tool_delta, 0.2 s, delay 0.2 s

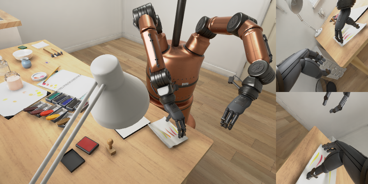R 176 572 554, 1 100 -2, 55 -3 -83, 81, tips 13 -10 103, 18 89 104, 3 90 105, -11 90 102. L 349 489 502, -9 99 -7, 73 11 67, 26, tips 13 -20 105, 17 -59 106, 3 -59 105, -10 -59 102. Camera 594, 2 58 81, 100 -3 0

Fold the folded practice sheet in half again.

R500500507500500500500t500500501i500500500m500500500 L500500500500500500501t500500500i500500500m500500501r500501500
